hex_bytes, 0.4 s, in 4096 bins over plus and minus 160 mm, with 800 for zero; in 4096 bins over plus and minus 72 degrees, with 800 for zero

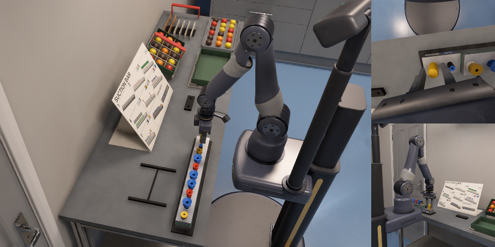R 127 1143 1072, 0 100 0, -3 0 -100, 40. Base. Camera 1213, 3 71 71, 100 -5 0

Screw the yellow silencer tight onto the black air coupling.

80780163B8008007BAA3E800800800
